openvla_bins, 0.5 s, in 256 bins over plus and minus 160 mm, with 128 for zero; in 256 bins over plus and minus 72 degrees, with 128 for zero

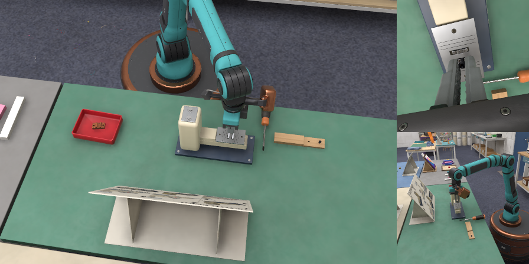R 104 -13 1417, 2 55 83, 15 -83 54, 8. Camera 1295, -2 -55 -83

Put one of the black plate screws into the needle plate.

115 133 137 128 128 128 16
